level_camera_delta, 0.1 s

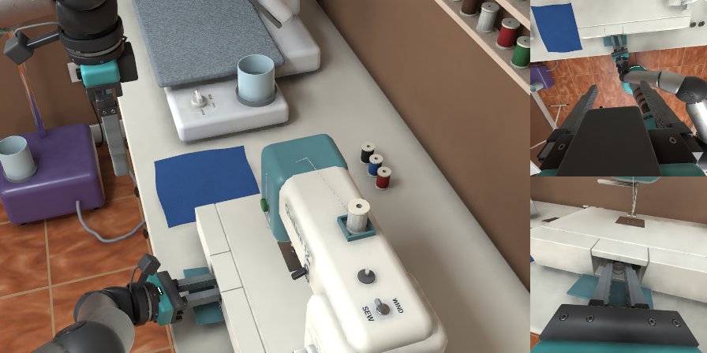R -70 903 671, 85 28 44, 46 0 -89, 19. L -193 539 622, 0 100 0, 29 0 -96, 80. Camera 935, 0 69 72, 100 1 0

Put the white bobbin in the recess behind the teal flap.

R500501499500500501514 L500500500
